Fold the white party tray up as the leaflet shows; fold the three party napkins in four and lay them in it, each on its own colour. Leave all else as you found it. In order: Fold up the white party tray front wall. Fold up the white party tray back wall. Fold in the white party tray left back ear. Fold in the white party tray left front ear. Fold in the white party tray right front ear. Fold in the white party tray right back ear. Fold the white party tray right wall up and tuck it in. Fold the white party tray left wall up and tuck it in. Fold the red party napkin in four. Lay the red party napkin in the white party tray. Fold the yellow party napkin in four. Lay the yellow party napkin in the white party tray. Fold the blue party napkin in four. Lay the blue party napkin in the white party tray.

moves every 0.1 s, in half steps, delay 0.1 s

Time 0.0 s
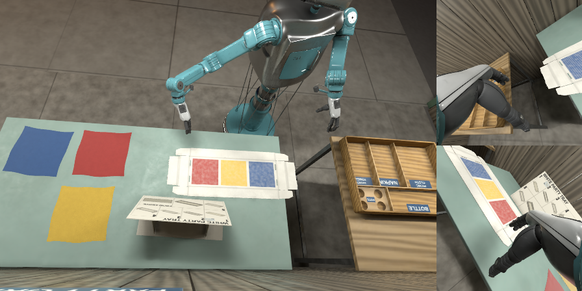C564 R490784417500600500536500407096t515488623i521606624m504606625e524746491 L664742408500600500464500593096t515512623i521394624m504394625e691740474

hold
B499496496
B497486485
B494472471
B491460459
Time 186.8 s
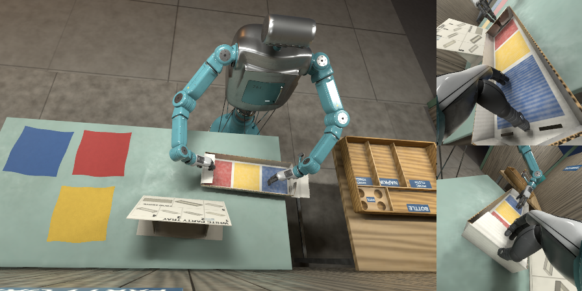C564 R519801361514599498599486491033t515523624i521571625m504571625e488757429 L624813349507600494597495522096t515512623i521395624m504393626e683745411

Lm500503501
hold
Ri500501500
hold
R500510496
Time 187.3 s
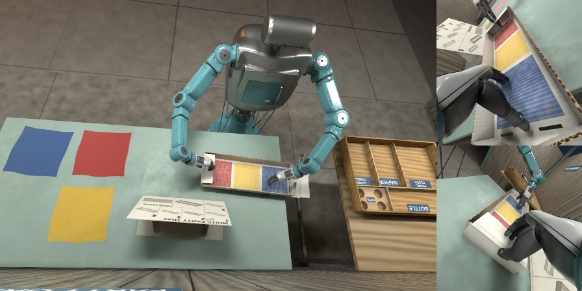C564 R519801361514599498599485491032t515523624i521570626m504570625e488757429 L624814349507600494597495522096t515512623i521395624m504393625e683745411

R500514496
R498518498500500504500 Lm500503503
R498520498m500501500
R498520498502500504500
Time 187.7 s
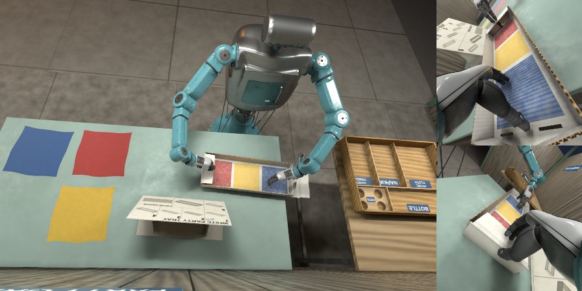C564 R519802361514599498599486492032t515523624i521571625m504570625e489757429 L624814349507600494597494522096t515512623i521395624m504393624e683745411

R498522498502500506500
R498522498502500508500
R498522498502500510500m500501501
R498522498502500510500i500499500 Lm499504503
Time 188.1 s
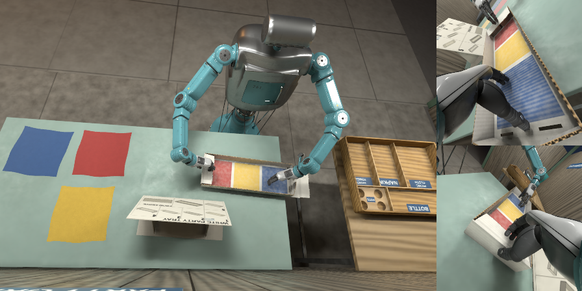C564 R519804361511599498599489492032t515523624i521571626m504570624e489758429 L625814349507600494597495522096t515512623i521395624m504393625e683745411

R498522498502500510500i500499500m500501502
R496522498502500510500
R496522498502500510500m499502503
R496518498502500508500
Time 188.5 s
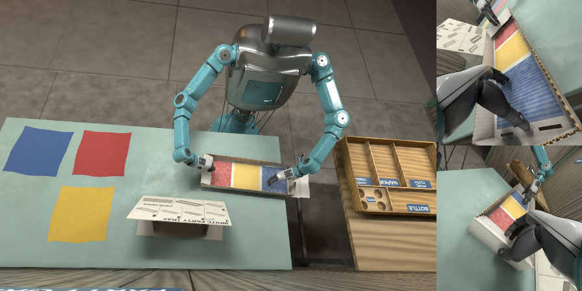C564 R519806361506600499600494492032t515523624i521570626m504571625e489758429 L624814350507600494597495522096t515512623i521395624m504393625e683745411

R496514498 Lm500504502
Rm500498500
hold
Rm501497499
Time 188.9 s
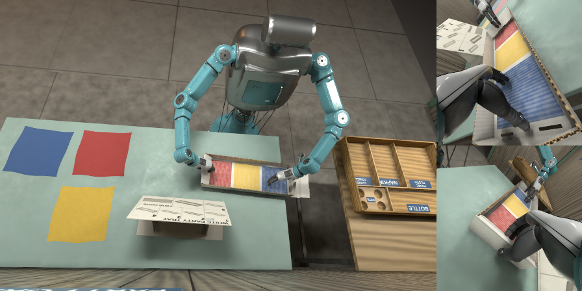C564 R519808361503600499600497492033t515523624i521571626m503573627e490758429 L624814349507600494598495522096t515512623i521395624m504393625e683745411

hold
Rt500503500i500499500m501496499
R496508498502502504500t500505500
Rm500497499
R494510498t500504500
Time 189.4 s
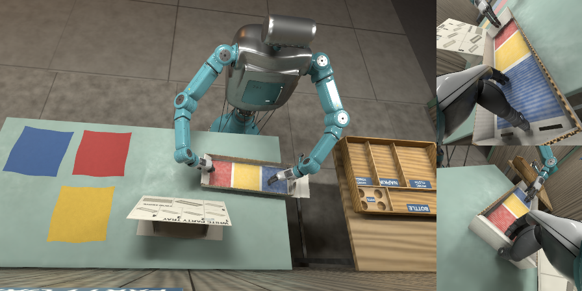C564 R519808361502600499600498492031t515525624i521570626m504572626e490758429 L624814349507600494597495522096t515512623i521395624m504393625e683745411

R494512498t500504500
R496514498502500504500t500504500
R496514498t500504500
R496514496t500504500
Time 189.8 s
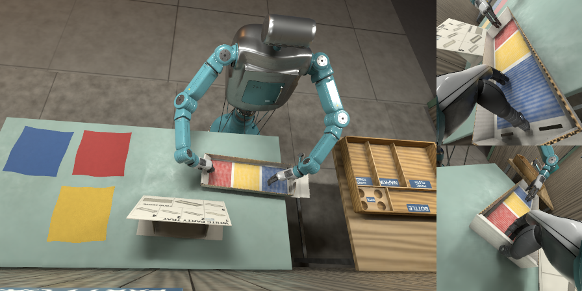C564 R518809361501600500600499492025t515530624i521570626m504571626e490758429 L624814349507600494597495522096t515512623i521395624m504393625e683745411

R494514496500500502500t500505498i500495499m500497499
Ri500494499
R496510498m500497499
Rt500504499i499495499m500497499
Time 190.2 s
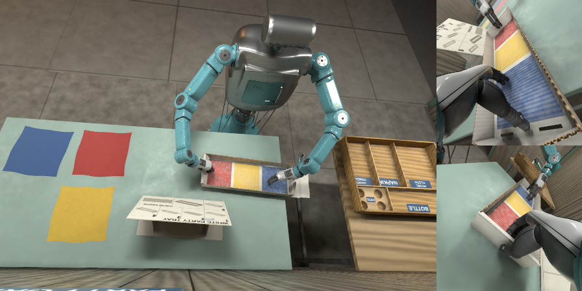C564 R518810361500600500600500492021t516533624i521569625m504569625e490758428 L624814349507600494597495522096t515512623i521395624m504394625e683745411

Rt500505499i499495499
Rt500506499i500495499
Rt501507498i500494498
Rt501508498i500493499m500497500
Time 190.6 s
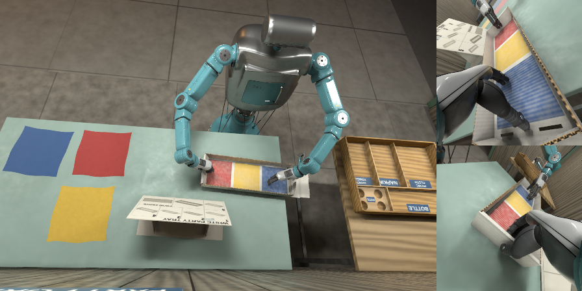C564 R518811361500600500600500492018t515534623i521568625m504568625e490758429 L624814349507600494597495522096t515512623i521395624m504394625e683745411

Rt501509497i500492498m500496499
Rt501510497
Rt501511497i499491498m500496499
Rt501512496i499490497
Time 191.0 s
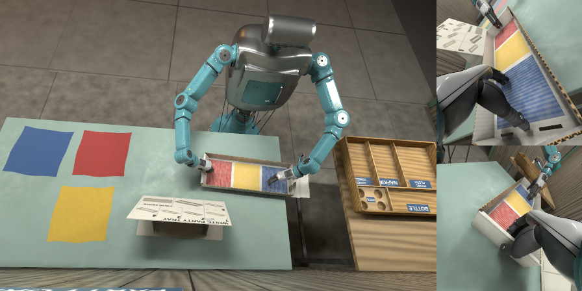C564 R518811361500600500600500492017t515535623i521567625m504567625e490758429 L624814349507600494597495522096t515512623i521395624m504394625e683745411

Rt501513496m500496499
Rt501514495i500489497m500495498
Rt502515495i500489497
Rt502516494i500488496
Rt502517494m500494499
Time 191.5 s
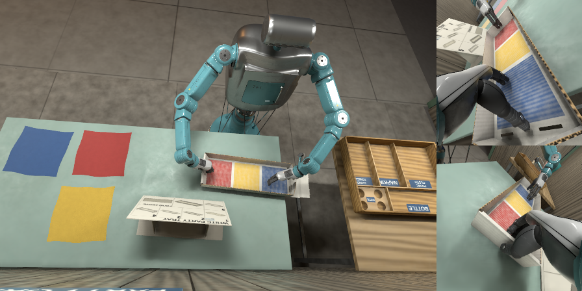C564 R518811361500600500600500492017t515535623i521566625m504567625e490758429 L624814349507600494597495522096t515512623i521395624m504394625e683745411

Rt502518493i499487496
hold
Rt501514495i499490497m500496498
R500506498502500502500t500504499i500497499m500499499
R502508498502500506500t500499500i501501500m500501500
R506510498502500508500t500498500i501501500m500501500
R506512498500500510500t500498500i500502500m500502500
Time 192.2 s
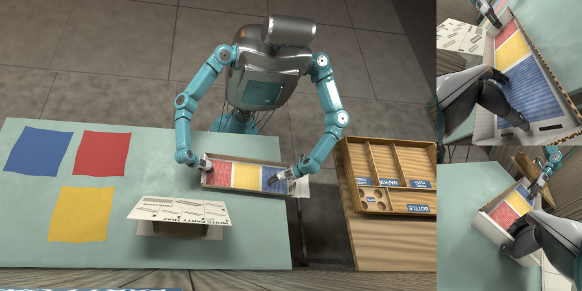C564 R518811361499600500600501492018t515534624i521567625m504567625e490758428 L624814349507600494597495522096t515512623i521395624m504394625e683745411

R504512496500500510500i500502500m500502500
R502512496502500510500m500502500
R502510496502500508500
R500510498t501502499
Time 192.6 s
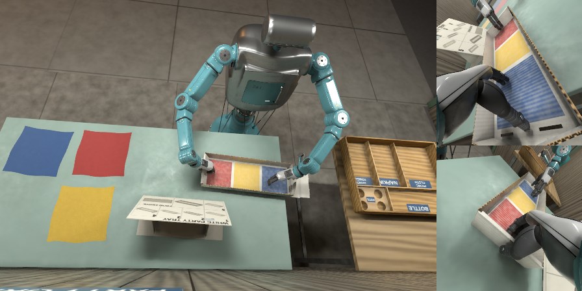C564 R519812361492600500599508492025t515530624i522570625m503570625e491758428 L624814349507600494597495522096t515512623i521395624m504394625e683745411

hold
R500506496500500502500t501503499 Lm499503502
Ri500499500
hold
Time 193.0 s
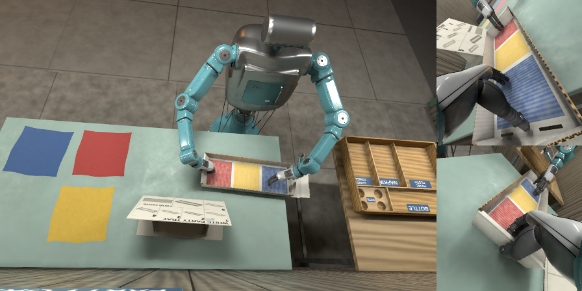C564 R519813361490599501599510492025t515530623i522570625m503571625e491759428 L624814349507600494597495522096t515512623i521395624m504394625e683745411

Rt500498501i499501501m501501501
R498504498500502498500t501513496i499491498m501496499
R496504498500502496500t503528489i499481495m501490497 Lm500503502
R494502498500500492500t505538482i499474491m500486495
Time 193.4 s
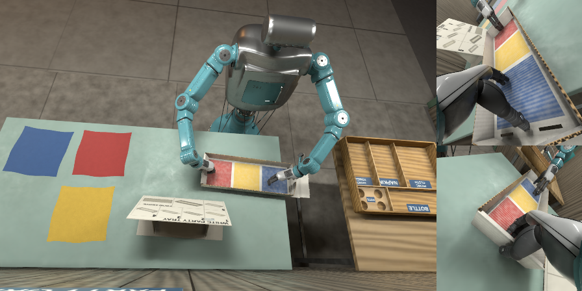C564 R519813361490600500599510492026t515530624i521570625m504571625e491759428 L624814349507600494598495522096t515512623i521395624m504393625e683745411

R494502496500500488500t505535483
R496500498500500486500t505534483i499476491m500487495
R498498498498500486500t505533483i499477491m500488496
R502496496498500484500i499480492
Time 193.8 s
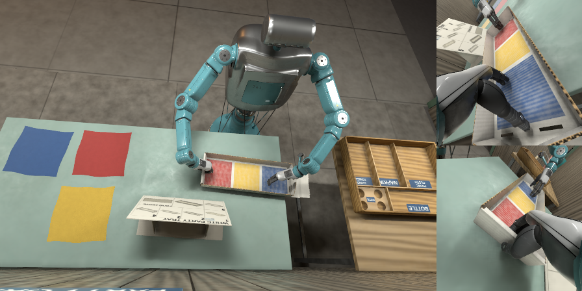C564 R517814361497600500600503491008t515539621i521561624m504562623e491759429 L624814349507600494597495522096t515512623i521395624m504394625e683745411

R502496496498500484500t504529484m501493498
R502496496500498484500t504530484i500481492m501492497
R502496496500498486500i500480491m501491497 Lm500501502
R502496494498500488500t505530484
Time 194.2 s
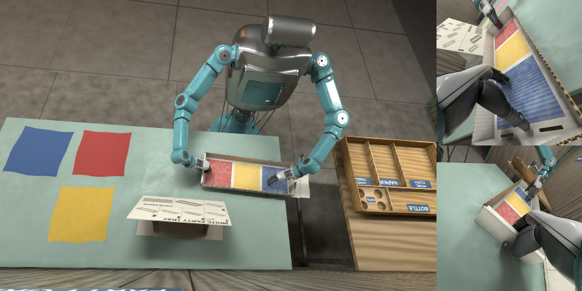C564 R516814361508600499599492492003t515542621i520559623m504560623e491759429 L624814349507600494597494522096t515512623i521395624m504394625e683745411

R504496494498500490500
R504498494500500492500
hold
Ri504479490m500490495
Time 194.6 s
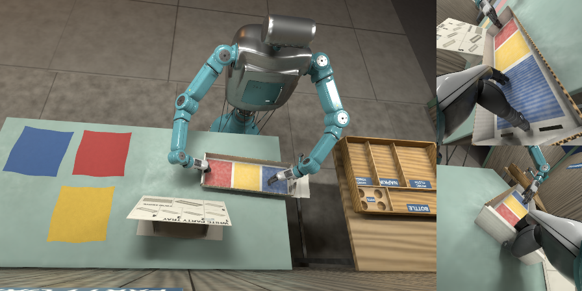C564 R516813361515599499599485492003t514541621i516559623m504560623e492759428 L624814349507600494597494522096t515512623i521395624m504394625e683745411

hold
hold
R506498496500500502500 Lm500501503
R508498496500500508500
R508500494500500512500
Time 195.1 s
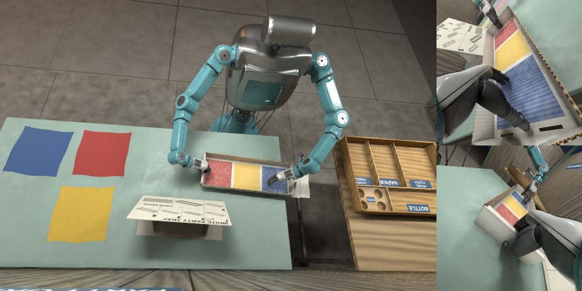C564 R516813361514599499599486492003t515542621i518559623m504560623e492759428 L624814349507600494597494522096t515512623i521395624m504394625e683745411

R508502494500500516500
R508502494502500518500t504530484i502479491m501490495
R508504494502500518500 Lm499501502
R508506494502500520500
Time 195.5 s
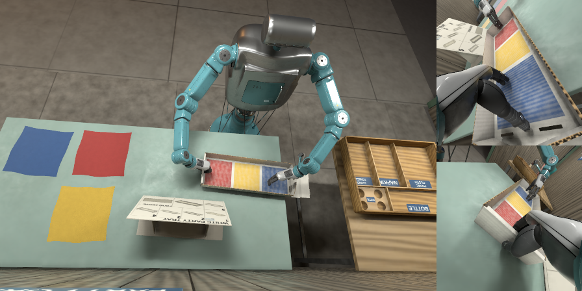C564 R517813361503600500600497492003t515541622i518559623m504559623e491759429 L625813349507600494597495522096t515512623i521395624m504394626e683745411

R508506496502500520500t503531483i500481491
R506508496502500516500
R506508496500500510500e496496498 Lm500501501
R504508496500500506500
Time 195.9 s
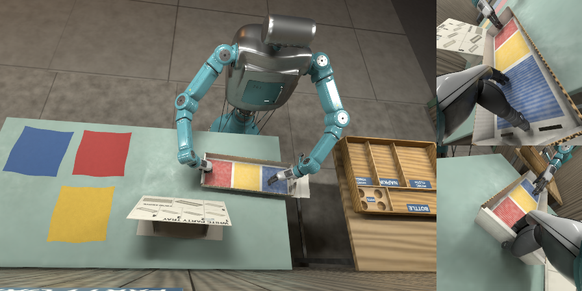C564 R517813361490600501599510492003t515540622i518558623m505558622e491758428 L625813349507600494597495522096t515512623i521395624m504394626e683745411

hold
hold
R504502494500500498500t503525488i503484493m500493497
R502496494500500494500t501509497i501495498m500498499
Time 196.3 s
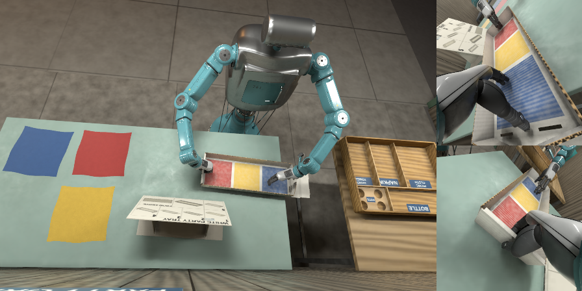C564 R517813361488599501599512492003t515540622i517558623m504558622e490758428 L625814349507600494597494522096t515512623i521395624m504393625e683745411

R502486494500500490500t500499500i499500500m500501500
R500476496500500488500i498501500
R500470496498500488500t500499499i499502500m500502500
R498472498500500490500t500500499i499503500m500503500 Lm500501503
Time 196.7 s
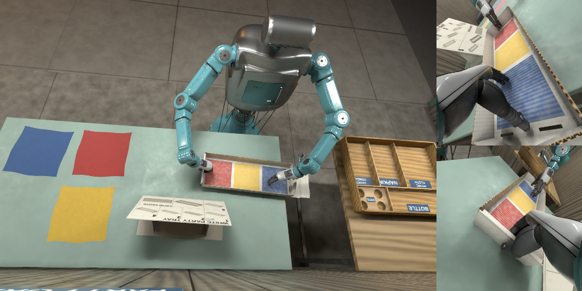C564 R517811361494600500599506492008t515536623i517559623m504559622e490757428 L625814349507600494597494522096t515512623i521395624m504393625e684745411

R498472498500500494500t500494500i499507501m500507501
R498472496500500496500t500485501i500512502m500512502
R498472496i502511501m500509502
R496474498t500491501i502506501
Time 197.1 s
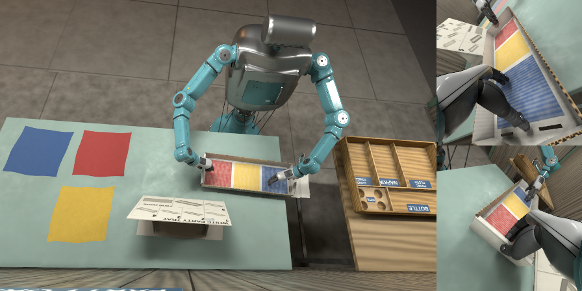C564 R517804361500600499600500492021t515530623i517566624m504566623e488756429 L625813349507600494597495522096t515512623i521395624m504393625e684745411

R496478498i503502501
R492486498502500498500m500501501
R486492498500500496500i502500500
R478496500500500496500
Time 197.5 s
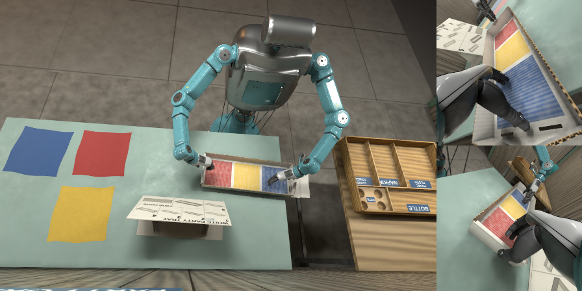C564 R516799361500600500600500492036t514521624i520572626m504572625e487754429 L625813349507600494597495522096t515512623i521395624m504393626e684745411

R476498500500500496500
R480500500 Lm500501501
R488502498500500498500t501500500
hold
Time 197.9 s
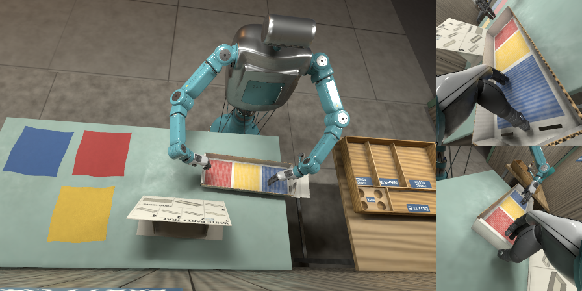C564 R512798361503600499600497492036t514521624i521572625m504572625e485754430 L625813349507600494597495522096t515512623i521395624m504393626e684745411

Lm500502502
hold
hold
R500504496502500496500
R498504496500500494500
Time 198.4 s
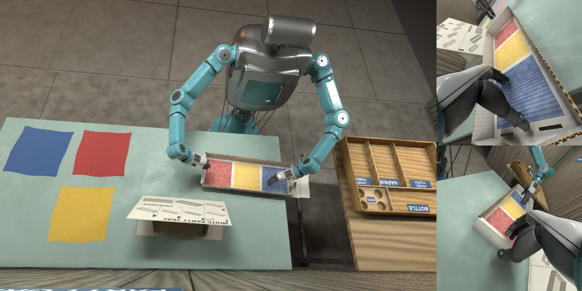C564 R511798361504600499600496492036t515521624i521572625m504572625e485754430 L625814349507600494597495522096t515512623i521395624m504393625e683745411

R496504496500500490500
R494508498498500486500 Lm499502502
R494512496498500484500
R496514496500500484500 Lm499502503
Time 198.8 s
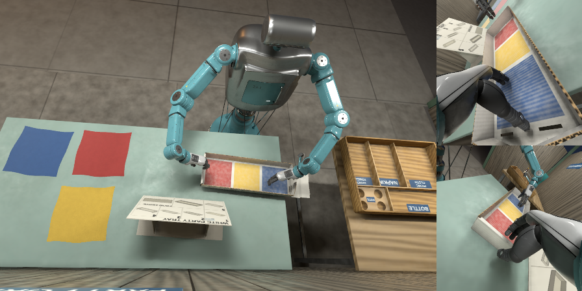C564 R511799361512599498599488492036t515521624i521572625m504572625e485754430 L625814349507600494597495522096t515512623i521395624m504393625e683745411

R498518498500500486500
R500524498500500488500
R498526498500500490500 Lm500502502
R498524496
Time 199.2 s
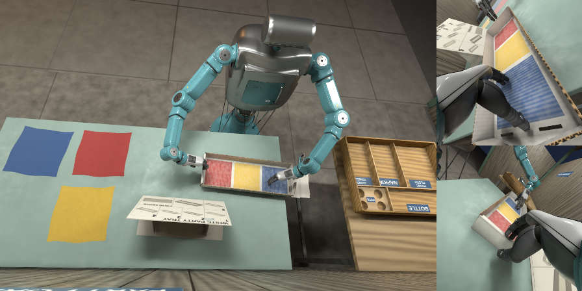C564 R511802361522597498597478492036t515521624i521572625m504572625e487755429 L625813349507600494597495522096t515512623i521395624m504393626e684745411

R498522498
R498520498502500502500
hold
hold
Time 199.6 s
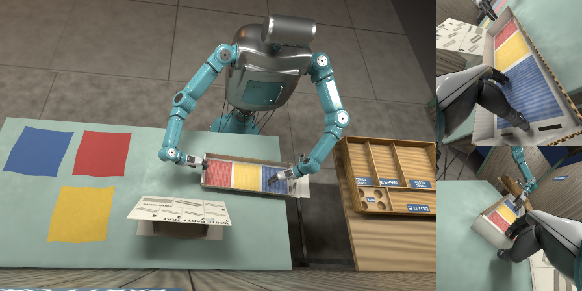C564 R511803361526597497596474492037t515521624i521573625m504573625e488756428 L625814349507600494597495522096t515512623i521395624m504393625e683745411

R502518496 Lm501503502
R504516496
R504514496
R504512496i500500501m499500501
R504514498
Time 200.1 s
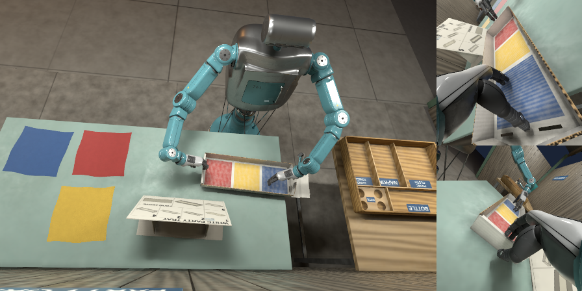C564 R511803361526597497596474492036t515521624i521572625m504572625e488756428 L625814349507600494597495522096t515512623i521395624m504394625e683745411

hold
R502520498i500502501
R502526496i500503501m500502501
R502530496
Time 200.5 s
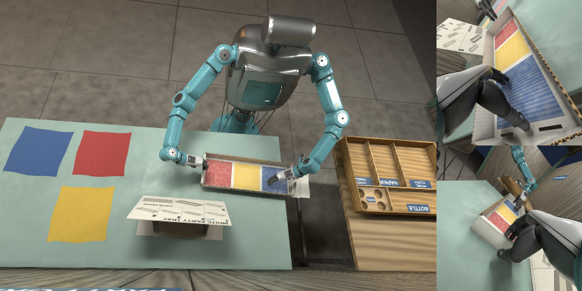C564 R511803361525597497596474492034t515521624i521570625m504571625e488756428 L625814349507600494597495522096t515512623i521395624m504393625e683745411

R500532498
Rm500503502
R500530498i500502500m499503503
hold
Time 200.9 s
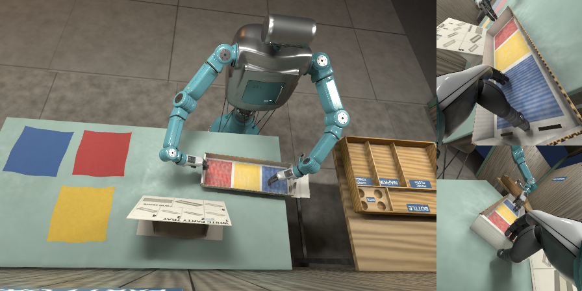C564 R512803361526596496596473493036t515521624i521572626m504571623e489756428 L625814350507600494597494522096t515512623i521395624m504393625e683745411

Ri500501499m499503504 Lm501504502
hold
R500520498t500494500i500508499m499511504 L504524502
R500502498504500510500t500489500i499515499m499519504 L504508502508500490500e492486490
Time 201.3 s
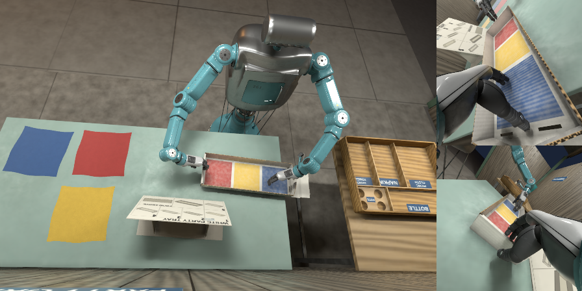C564 R512803361526596496596473493036t515521624i521573625m504571623e489756428 L625814350507600494597494522096t515512623i521395624m504393625e683745411

R508482496504502512500t500484500i500517500m499527503 L504484500506500492500
R520458496504506514500t500482500i500516500m500528499 L504454500504500496500
R538446498502510516500t500481500i500515501m501515498 L508424502502498500500m501502500
R562454498502512516500t500482498i500514499m501510498e490494508 L520416506502496502500m500498499
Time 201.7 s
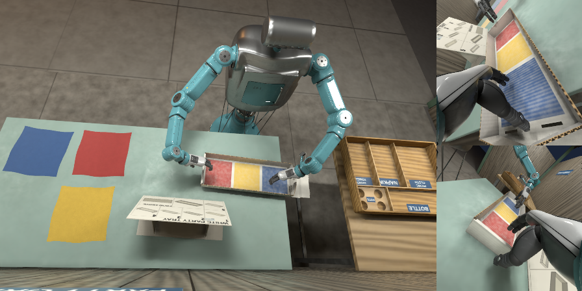C564 R514797360518598498598482489079t515503624i521593625m504600626e486756430 L625807349508600497597493522096t515512623i521395624m505397627e685742410

R580470494502512514500i500509499m500504500 L530428508502496504500
R582484492502512512500t500494499 L538450512502494504500m499497499
R582494494502512508500 L546474518500492504500
R582500494502510504500 L556490520498488504500
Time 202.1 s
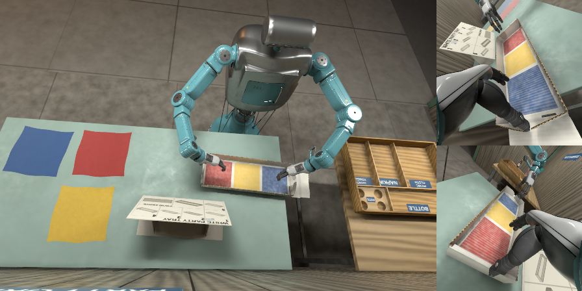C564 R529792359508600498598492481096t515488623i521606624m504606625e486756430 L632794352506600497596495526096t515512623i521395624m504394626e693735413

R580502494502510504500 L566498524498488504500e558492544
R582504494500510504500 L572500526498488506500e558490548
R580504494500510502500 L578500526498488506500
R578502494500510502500 L582500528498486504500
